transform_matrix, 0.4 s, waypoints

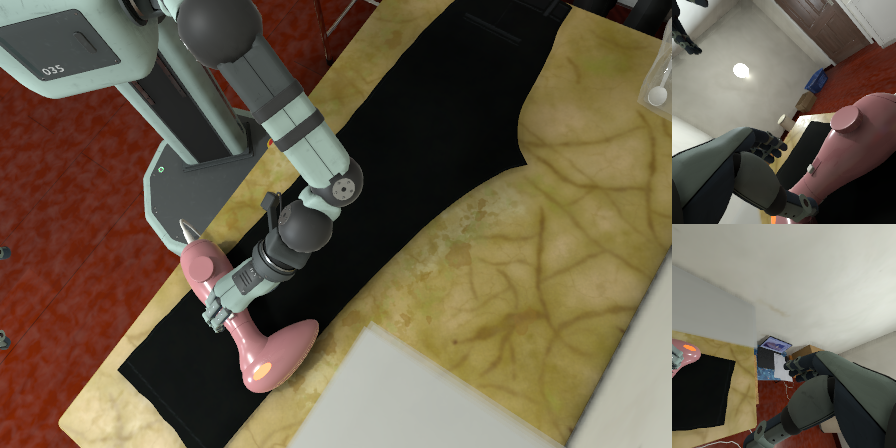R 562 21 381, 0 0 -100, 100 0 0, 81, tips 13 -10 103, 18 89 104, 3 90 105, -11 90 102. L 554 198 115, 13 -30 -94, -38 87 -33, 66, tips 13 0 104, 18 -78 106, 3 -79 105, -10 -79 102. Camera 741 420 856, -35 -6 -93, 18 98 -13
right matrix: -0.001 1.000 -0.002 0.562 1.000 0.001 -0.002 0.021 -0.002 -0.002 -1.000 0.381; gripper: 0.081; thumb: 0.013 -0.010 0.103; index: 0.018 0.089 0.104; middle: 0.003 0.090 0.105; ring: -0.011 0.090 0.102
left matrix: -0.918 -0.375 0.129 0.554 -0.397 0.867 -0.301 0.198 0.001 -0.328 -0.945 0.115; gripper: 0.066; thumb: 0.013 0.000 0.104; index: 0.018 -0.078 0.106; middle: 0.003 -0.079 0.105; ring: -0.010 -0.079 0.102

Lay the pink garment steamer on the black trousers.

right matrix: -0.001 1.000 -0.001 0.562 1.000 0.001 -0.001 0.021 -0.001 -0.001 -1.000 0.381
left matrix: -0.919 -0.371 0.137 0.569 -0.395 0.868 -0.301 0.165 -0.007 -0.331 -0.944 0.033; thumb: 0.012 0.000 0.104; index: 0.018 -0.079 0.105
